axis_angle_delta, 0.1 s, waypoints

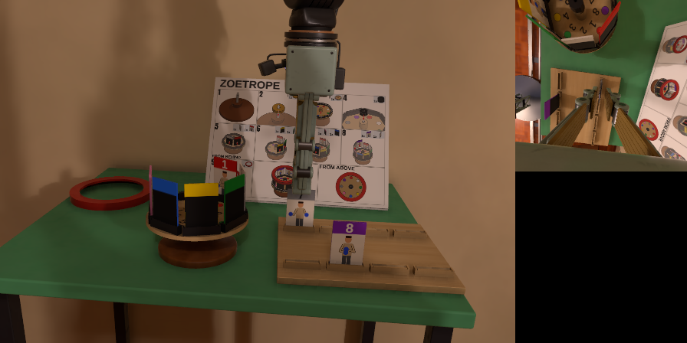R 721 381 116, -1 0 -100, 100 2 -1, 19. Camera -74 413 377, 95 6 -30, 7 -100 3

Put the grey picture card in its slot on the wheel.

position: -0.1 0.0 -2.2; rotation: 0.65 -0.74 0.17 0.4
